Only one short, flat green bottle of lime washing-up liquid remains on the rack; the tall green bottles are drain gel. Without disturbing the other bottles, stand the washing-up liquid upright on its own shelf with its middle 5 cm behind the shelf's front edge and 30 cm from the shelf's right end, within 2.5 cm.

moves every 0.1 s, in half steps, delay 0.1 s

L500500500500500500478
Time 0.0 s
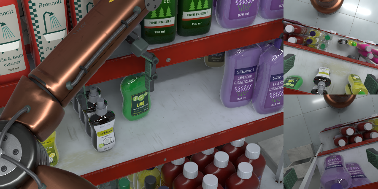C538 R601639483500600500408500461138e671611448 L485644439500600500408500461138e450616366

L513504495506498503500e497494492
L531512490515498508500e492480473
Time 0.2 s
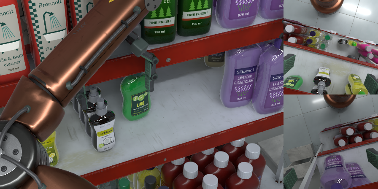C538 R601639484500600500408500461138e671611448 L486644439499600501408500460130e450616365

L548530495525496514500e488472462
L556548510535494518500e491472465
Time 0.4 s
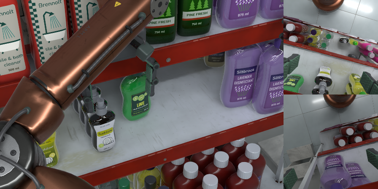C538 R601639483500600500408500461138e671611448 L490647438494599509409498459116e449613362

L554562533541492521500
L545568554542492522500
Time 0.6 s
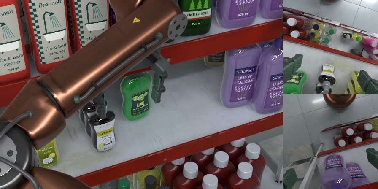C538 R601639483500600500408500461138e671611448 L494651440489598518410498457116e448611360

L536568568542494522500
L529566575543494521500
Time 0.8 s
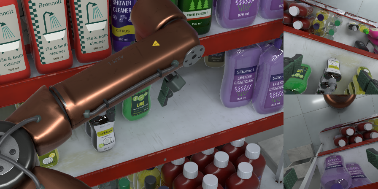C538 R601639483500600500408500461138e671611448 L497657446482594529411496455116e449614363

L525564577545494522500
R500498497 L524564578545492522500
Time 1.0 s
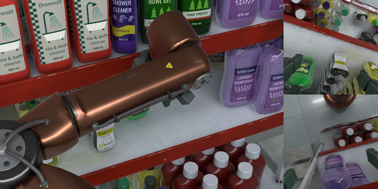C538 R601639484500600500408500461138e671611448 L499662452475588540412496453116e450618366

L519564583545492522500
L517564588545494522500
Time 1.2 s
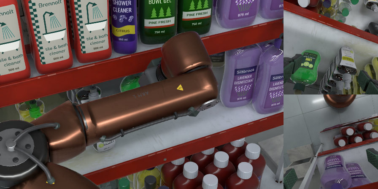C538 R601639483500600500408500461138e671611448 L501669461467579552414497449116e452622371

L514562594545494522500e531568561
L512562594545494525500e541568565
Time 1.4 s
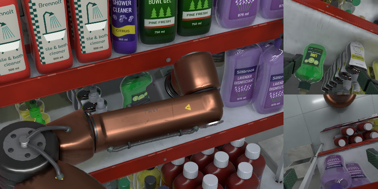C538 R601639483500600500408500461138e671611448 L502673467462572559415497448116e454628377

L510560590544492523500
L508558586541494521500
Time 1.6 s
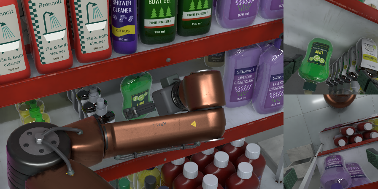C538 R601639483500600500408500461138e671611448 L503678475456561566416498446116e458633382

L505550575532496515500
L501538561520498510500e528562528
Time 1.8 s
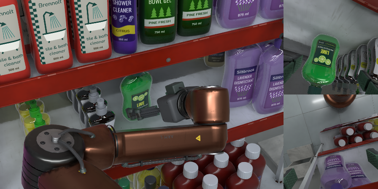C538 R601639483500600500408500461138e671611448 L504683482452551571417499444116e461639387

Re500500500 L499524540e519540517
hold
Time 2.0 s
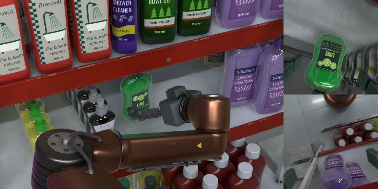C538 R601639483500600500408500461138e671610448 L504686486450548573417500444116e464644389

hold
L499500501501500501500
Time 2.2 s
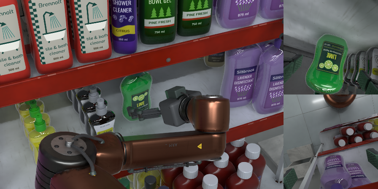C538 R601639483500600500408500461138e671611448 L504687487450548573417500444116e464645389

hold
hold
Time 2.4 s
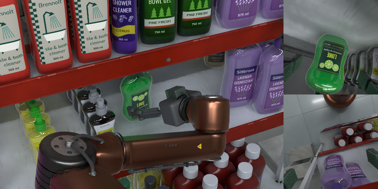C538 R601639483500600500408500461138e671611448 L504686487450547573417500444116e464645389

L499502501
L488512513506500503500
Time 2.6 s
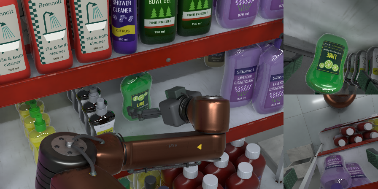C538 R601639483500600500408500461138e671611448 L504687487450547573417500444116e464645389

L476522529510500507500
L463526547517500510500
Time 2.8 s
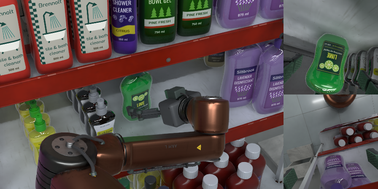C538 R601639483500600500408500461138e671611448 L502688489449544574417500444116e464646389

L457520559519500512500e507526504
L456512563517500510500e507518504
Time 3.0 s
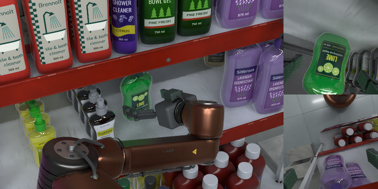C538 R601639483500600500408500461138e671611448 L499690494448539576418500443116e465649389

L460504561512502508500e510504509
L468502550e506506505
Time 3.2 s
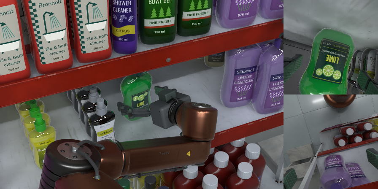C538 R601639483500600500408500461138e671611448 L495691499447534577418500443116e466650390

L476500535e503504503
L485498519e501500501
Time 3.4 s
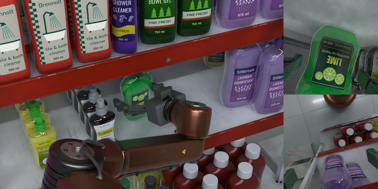C538 R601639484500600500408500461138e671611448 L493691504447533578417500444116e466650391

L493498507
hold
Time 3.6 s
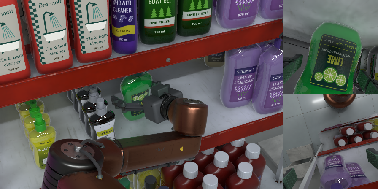C538 R601639483500600500408500461138e671611448 L492691504447533578417500444116e466650391

L500498500500500500460
L500498500500500500460
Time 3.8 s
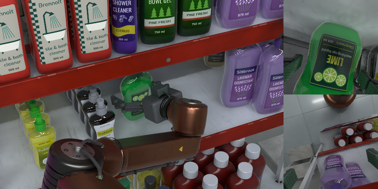C538 R601639483500600500408500461138e671611448 L492691504447533578417500444113e466650391

L500498500500500500460
L500498497500500500463
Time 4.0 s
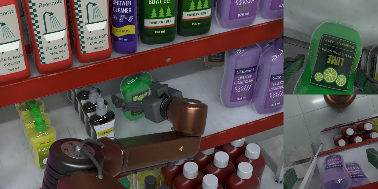C538 R601639483500600500408500461138e671611448 L492691504447533578417500444097e466650391

hold
hold
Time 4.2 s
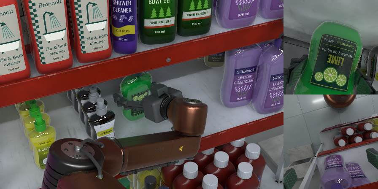C538 R601639483500600500408500461138e671611448 L492691504447533578417500444090e466650391

L500500500
hold
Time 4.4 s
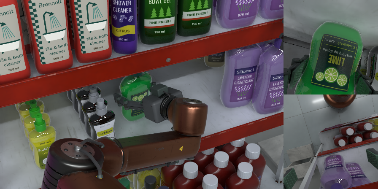C538 R601639483500600500408500461138e671611448 L492691504447533578417500444089e466650391

hold
hold
